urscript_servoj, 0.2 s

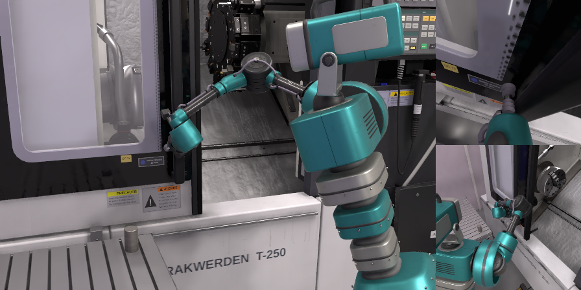R joints 133 16 -129 86 -132 82 88, 594 -173 252, 72 -57 -39, -39 -80 45, 40. Torso joints 430. Camera -161 1020 641, 42 -87 -26, -90 -44 1
servoj([2.3292, 0.2821, -2.2491, 1.4951, -2.2960, 1.4367, 1.5367])
rq_move(0)
set_torso([0.430])

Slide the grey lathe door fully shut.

servoj([2.3705, 0.4405, -2.2317, 1.6738, -2.2845, 1.5172, 1.5587])
